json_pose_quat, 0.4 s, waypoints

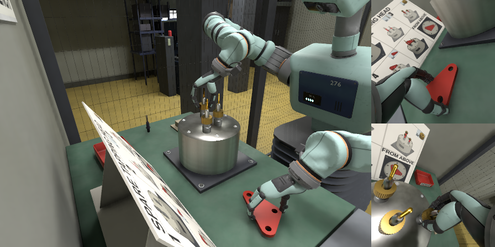R 519 -150 185, -1 1 -100, 76 -65 -2, 23, tips 13 21 104, 18 57 105, 3 57 105. L 527 160 16, -1 -3 -100, -94 34 0, 64, tips 13 -3 105, 18 -79 105, 4 -79 106. Base. Camera 848 387 429, -39 -81 -44, -89 45 -3
{"right": {"position": [0.519, -0.150, 0.185], "rotation": [0.009, -0.908, -0.418, 0.002], "gripper": 0.023, "thumb": [0.013, 0.021, 0.104], "index": [0.018, 0.057, 0.105], "middle": [0.003, 0.057, 0.105]}, "left": {"position": [0.527, 0.160, 0.016], "rotation": [0.012, 0.573, -0.819, 0.009], "gripper": 0.064, "thumb": [0.013, -0.003, 0.105], "index": [0.018, -0.079, 0.105], "middle": [0.004, -0.079, 0.106]}, "base": [0.000, 0.000, 0.000]}

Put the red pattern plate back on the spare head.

{"right": {"position": [0.517, -0.150, 0.186], "rotation": [0.002, -0.980, -0.200, 0.005], "gripper": 0.024, "thumb": [0.013, 0.020, 0.104], "index": [0.018, 0.058, 0.105], "middle": [0.003, 0.058, 0.105]}, "left": {"position": [0.527, 0.161, 0.017], "rotation": [0.012, 0.573, -0.820, 0.010], "gripper": 0.048, "thumb": [0.015, -0.036, 0.100], "index": [0.017, -0.057, 0.105], "middle": [0.003, -0.068, 0.105]}}
